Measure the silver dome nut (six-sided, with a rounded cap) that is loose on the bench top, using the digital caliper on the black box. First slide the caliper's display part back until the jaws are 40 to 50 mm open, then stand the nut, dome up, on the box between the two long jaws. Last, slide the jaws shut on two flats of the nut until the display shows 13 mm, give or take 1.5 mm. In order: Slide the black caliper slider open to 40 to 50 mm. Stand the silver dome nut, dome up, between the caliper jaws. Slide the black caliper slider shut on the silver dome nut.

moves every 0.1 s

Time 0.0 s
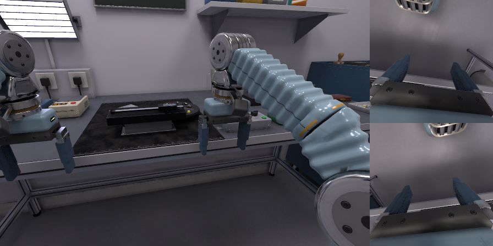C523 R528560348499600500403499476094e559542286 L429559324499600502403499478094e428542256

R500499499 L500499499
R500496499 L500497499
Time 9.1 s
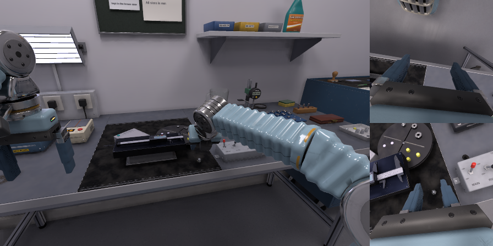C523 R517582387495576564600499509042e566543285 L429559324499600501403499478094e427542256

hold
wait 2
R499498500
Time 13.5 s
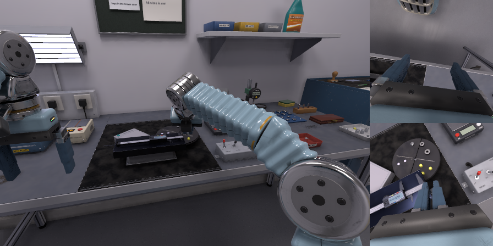C523 R505569395503577564600499497012e553546297 L429559324499600501403499478094e428542255

R468497514500481500500
R471498513500482500500
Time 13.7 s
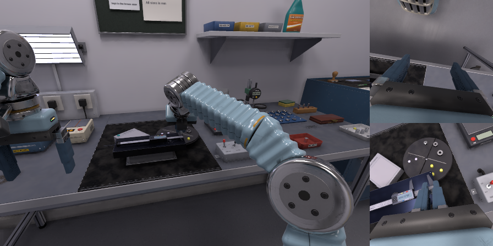C523 R498569397495577564599498510012e551548300 L429559324499600501403499478094e428542255

R478499511501485501500
R485501508501490501500
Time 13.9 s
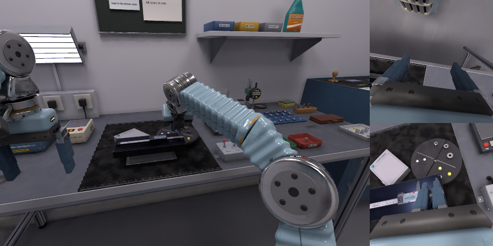C523 R494569400488576563598499520012e549549303 L429559324499600501403499478094e428542255

R490506508500495501500
R493512511500498500500
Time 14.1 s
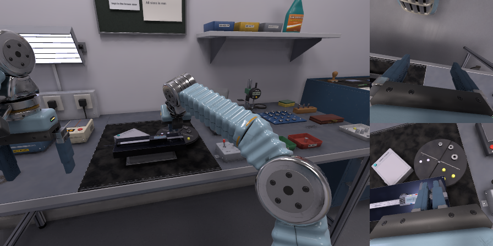C523 R492571401486577563597499523012e548550305 L429559324499600501403499478094e428542255

R496514510
R499510507
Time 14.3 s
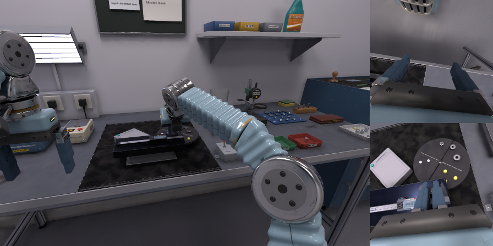C523 R492574404486576563597499523012e548551307 L429559324499600501403499478094e428542255

R500508503
R501507502
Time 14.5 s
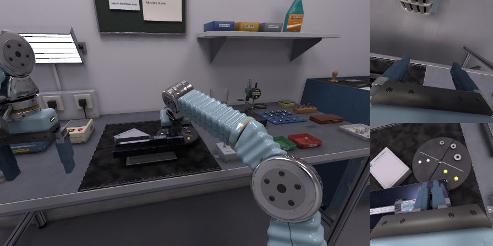C523 R492576404486576563597499523012e548552307 L429559324499600501403499478094e428542255

hold
R501500499
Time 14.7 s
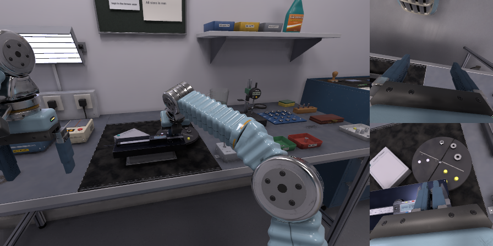C523 R492576405486576563597499523012e548552307 L429559324499600501403499478094e428542255

hold
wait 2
R500499499500500500514
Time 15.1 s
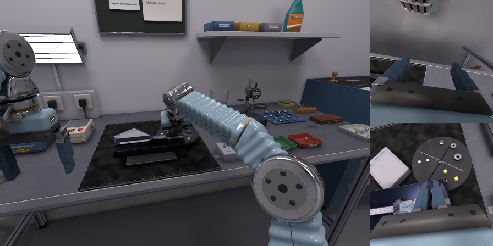C523 R492576405486576563597499523012e548552307 L429559324499600501403499478094e428542255

R500499499500500500505
hold
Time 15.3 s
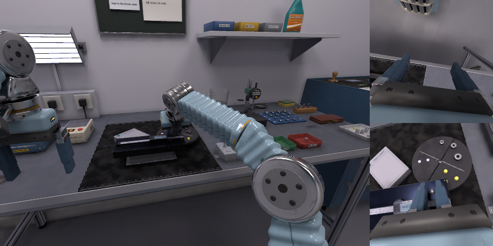C523 R491576404486576563597499523020e548552307 L429559324499600501403499478094e428542255

hold
R501495498
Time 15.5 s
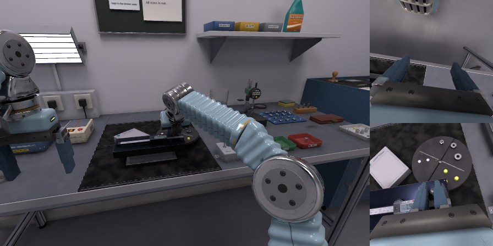C523 R492576404486576563597499523017e548552307 L429559324499600501403499478094e428542255

R501490497
R502485493
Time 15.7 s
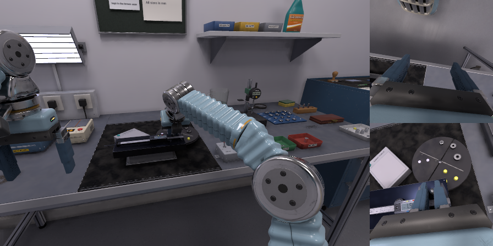C523 R492575404486576563597499523017e548552307 L429559324499600501403499478094e428542255

R502483487
R497485483500500500540
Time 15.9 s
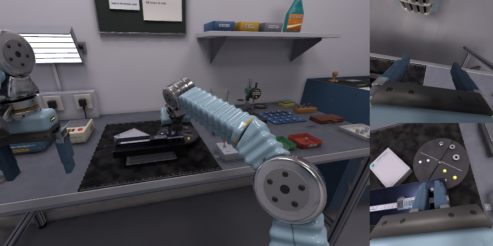C523 R492572402486576563597499523017e548551306 L429559324499600501403499478094e428542255

R488492482500500500540
R481499484500500500540
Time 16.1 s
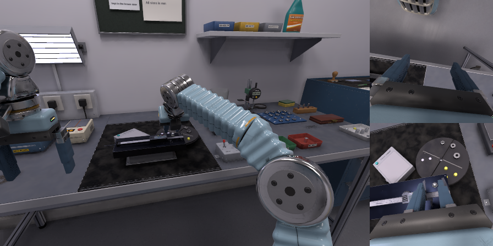C523 R490570399486576563597499523038e548550304 L429559324499600501403499478094e428542255

R478501484500500500538
R479501486
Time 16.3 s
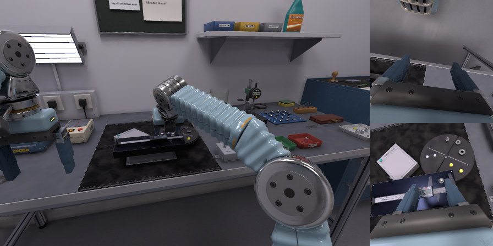C523 R487571396486576563597499523060e547549303 L429559324499600501403499478094e428542255

R481502487
R487502491
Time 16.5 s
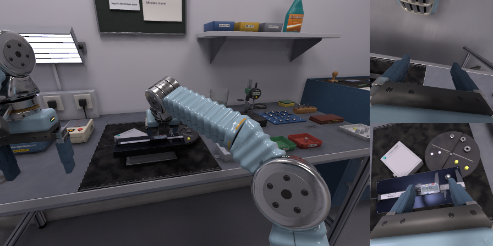C523 R482571393486576563597499523076e545549303 L429559324499600501403499478094e428542255

R493500495
hold
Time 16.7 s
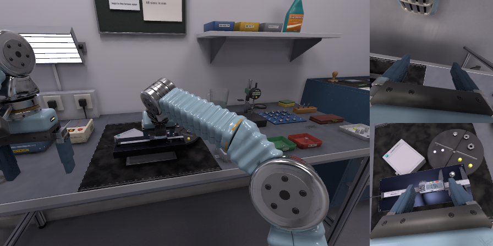C523 R480572392486576563597499523076e544549303 L429559324499600501403499478094e428542255

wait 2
R501499500
R501500501
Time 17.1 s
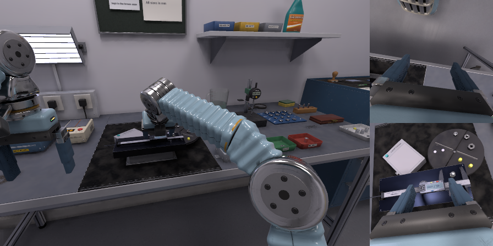C523 R480572392486576563597499523076e544549303 L429559324499600501403499478094e428542255

R501502503
R501503503
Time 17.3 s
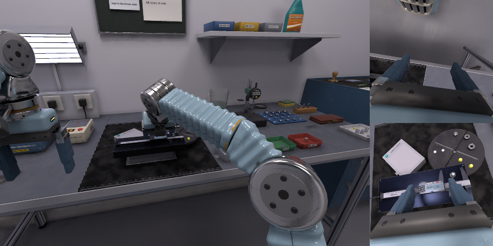C523 R480573393486576563597499523076e544549303 L429559324499600501403499478094e428542255

R500503503
R500502503
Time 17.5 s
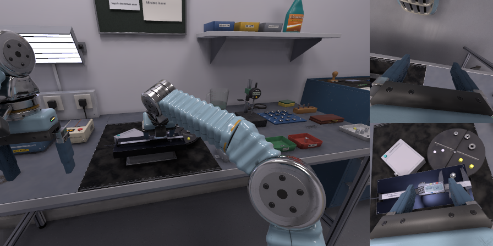C523 R480573393486576563597499523076e544549303 L429559324499600501403499478094e428542255

R501501503
R504499502
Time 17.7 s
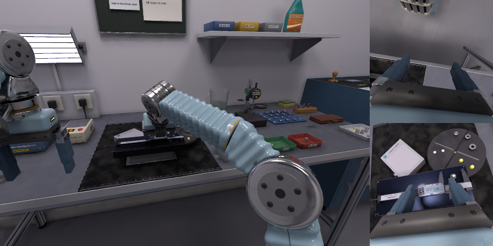C523 R480574394486576563597499523076e544550304 L429559324499600501403499478094e428542255

R506498501
R507498501
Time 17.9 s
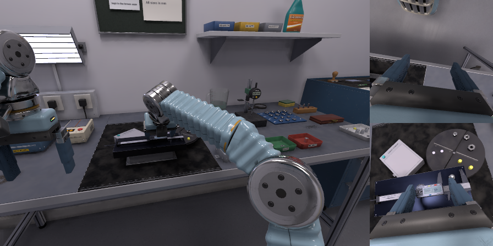C523 R481574395486576563597499523076e545550304 L429559324499600501403499478094e428542255

R507498500
R506499500
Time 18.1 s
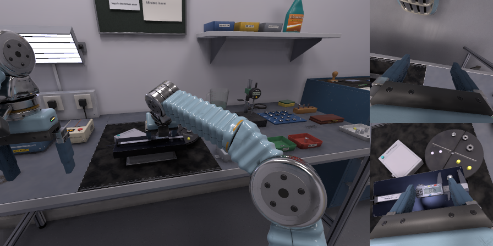C523 R482574395486576563597499523076e545549304 L429559324499600501403499478094e428542255

R506499500
R507499501
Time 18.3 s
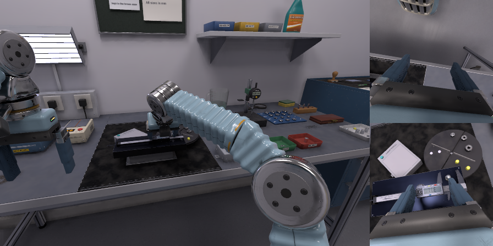C523 R483574395486576563597499523076e546549303 L429559324499600501403499478094e428542255

R507498501
R507498501
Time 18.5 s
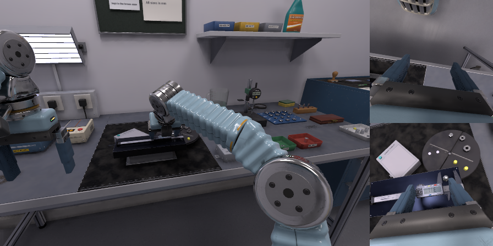C523 R485574396486576563597499523076e547549303 L429559324499600501403499478094e428542255

R506498500
R507498500
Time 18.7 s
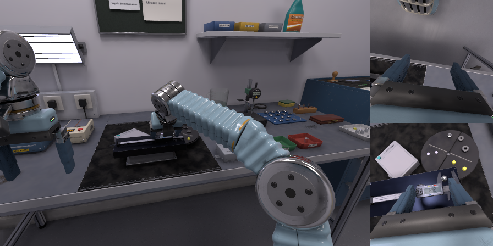C523 R486574396486576563597499523076e548549303 L429559324499600501403499478094e428542255

R507498500
R507498501
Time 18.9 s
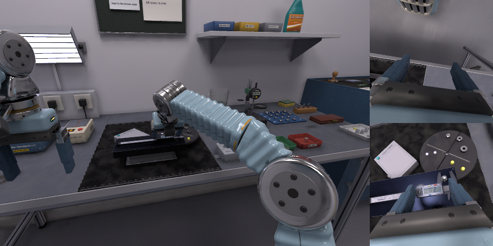C523 R487574396486576563597499523076e548549303 L429559324499600501403499478094e428542255

R506499501
R505499501
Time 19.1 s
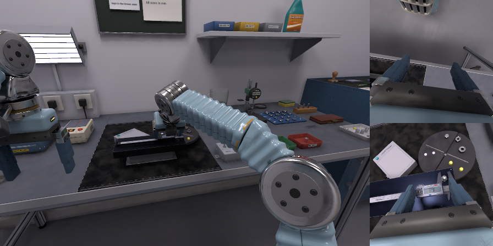C523 R488574396486576563597499523076e549549303 L429559324499600501403499478094e428542255

hold
R502498500
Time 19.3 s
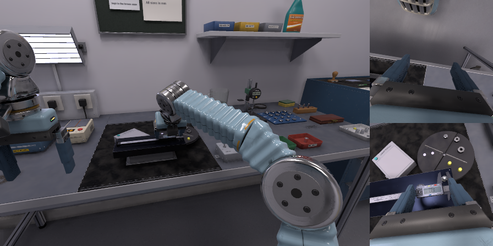C523 R489574397486576563597499523076e549549303 L429559324499600501403499478094e428542255

R503498499
hold
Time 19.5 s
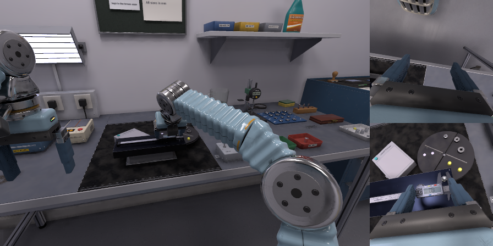C523 R489574397486576563597499523077e550549302 L429559324499600501403499478094e428542255

R501498499
hold
hold
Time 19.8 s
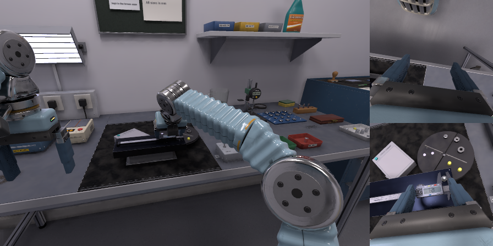C523 R489574397486576563597499523076e550549302 L429559324499600501403499478094e428542255

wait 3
R500498499
R499496497
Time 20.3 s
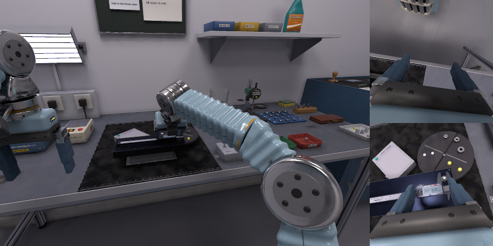C523 R489574396486576563597499523076e549549302 L429559324499600501403499478094e428542255

R499489494
R501482490
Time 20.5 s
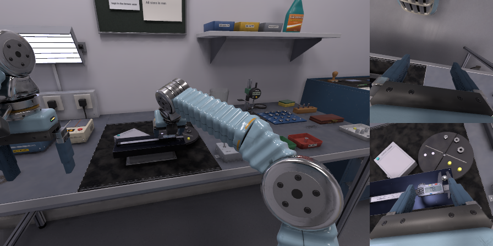C523 R488572395486576563597499523076e549549302 L429559324499600501403499478094e428542255

R503478484
R505478477500500500518
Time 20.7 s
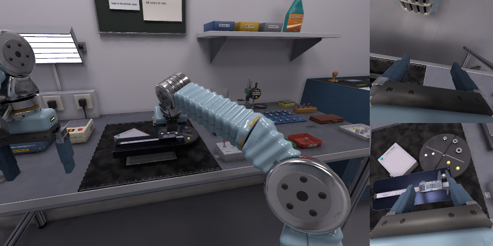C523 R489567392486576563597499523076e550548300 L429559324499600501403499478094e428542255

R507479470
R508481468
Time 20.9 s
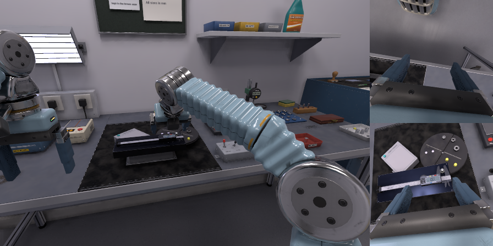C523 R490564387486576563597499523093e552546297 L429559324499600501403499478094e428542255

R507485473
R504490480
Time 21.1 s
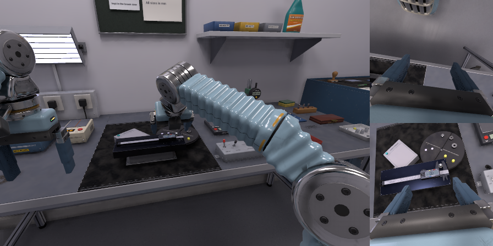C523 R492561381486576563597499523094e554544293 L429559324499600501403499478094e428542256

R502495489
hold
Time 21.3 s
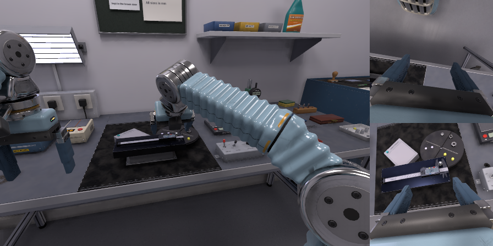C523 R492560379486576563597499523094e555543291 L429559324499600501403499478094e428542256

hold
hold
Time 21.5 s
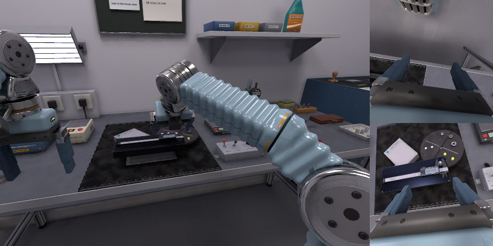C523 R492560379486576563597499523094e555543291 L429559324499600501403499478094e428542256

hold
hold
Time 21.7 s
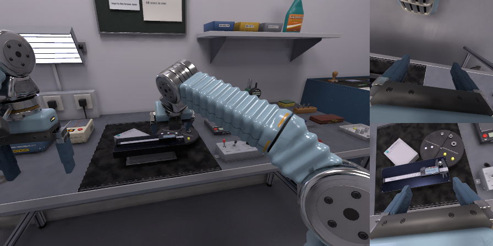C523 R492560379486576563597499523094e555543291 L429559324499600501403499478094e428542256

hold
hold
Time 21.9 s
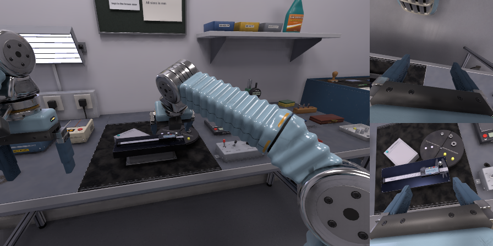C523 R492560379486576563597499523094e555543291 L429559324499600501403499478094e428542256

hold
hold
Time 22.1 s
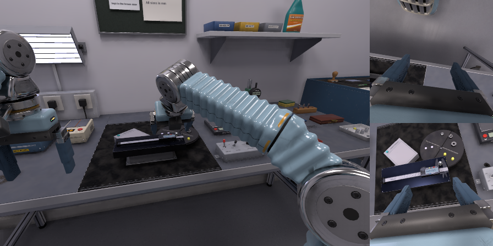C523 R492560379486576563597499523094e555543291 L429559324499600501403499478094e428542256

hold
hold
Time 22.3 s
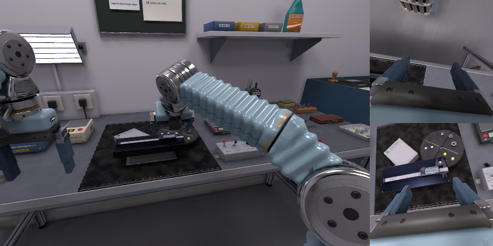C523 R492560379486576563597499523094e555543291 L429559324499600501403499478094e428542256

hold
hold
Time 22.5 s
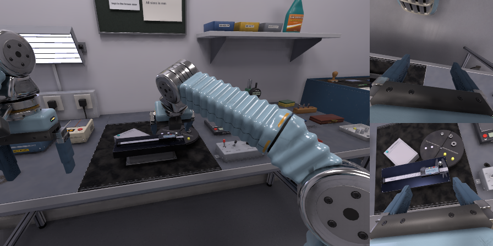C523 R492560379486576563597499523094e555543291 L429559324499600501403499478094e428542256

hold
hold
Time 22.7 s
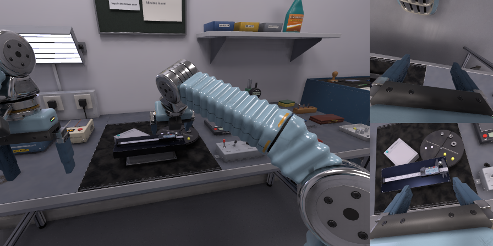C523 R492560379486576563597499523094e555543291 L429559324499600501403499478094e428542256

done
